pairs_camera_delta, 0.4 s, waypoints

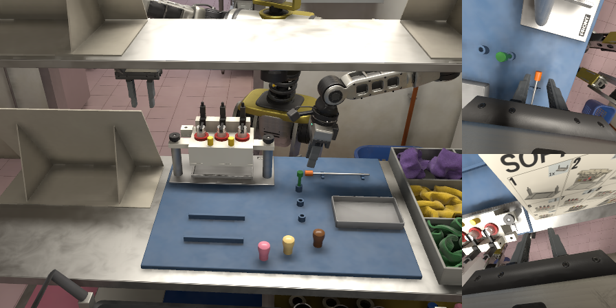R -231 -136 1191, 2 84 54, -100 -2 7, 36. L 219 13 1245, -16 82 55, 7 -54 84, 34. Base. Camera 1637, -2 -84 -54

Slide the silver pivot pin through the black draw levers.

R: position x=+0 y=+0 z=+0 | L: position x=-3 y=+36 z=+25 rotation rx=-0.1 ry=-0.1 rz=+0.0 | base forward=+0 left=+0 turn_left=+0.0
